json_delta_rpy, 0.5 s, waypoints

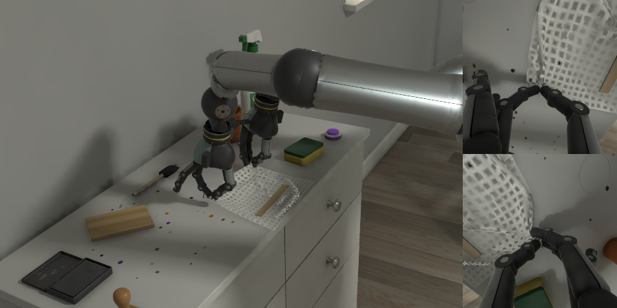R 704 12 32, 23 5 -97, 88 -43 19, 0, tips 0 -7 145, 23 -5 144, 0 10 148, -23 87 142. L 703 204 38, 18 -3 -98, -98 -12 -17, 0, tips 0 10 143, 23 -88 140, 0 -7 144, -23 -78 145. Camera -35 1238 776, 49 -75 -45, -85 -52 -5

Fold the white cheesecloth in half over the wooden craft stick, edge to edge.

{"right": {"position": {"x": 13.0, "y": 2.1, "z": 9.9}, "rotation": {"roll": 2.7, "pitch": -13.2, "yaw": -0.4}, "thumb": {"thumb_x": 0.0, "thumb_y": 7.8, "thumb_z": -3.4}, "index": {"index_x": 0.0, "index_y": 0.3, "index_z": 0.4}, "middle": {"middle_x": 0.0, "middle_y": -11.0, "middle_z": -4.2}, "ring": {"ring_x": 0.0, "ring_y": 1.3, "ring_z": -1.4}}, "left": {"position": {"x": 17.9, "y": 0.8, "z": 3.5}, "rotation": {"roll": -1.6, "pitch": -10.9, "yaw": 0.2}, "thumb": {"thumb_x": 0.0, "thumb_y": -2.8, "thumb_z": -1.1}, "index": {"index_x": 0.0, "index_y": -0.9, "index_z": -0.4}, "middle": {"middle_x": 0.0, "middle_y": 5.3, "middle_z": -2.4}, "ring": {"ring_x": 0.0, "ring_y": -0.6, "ring_z": -0.8}}}
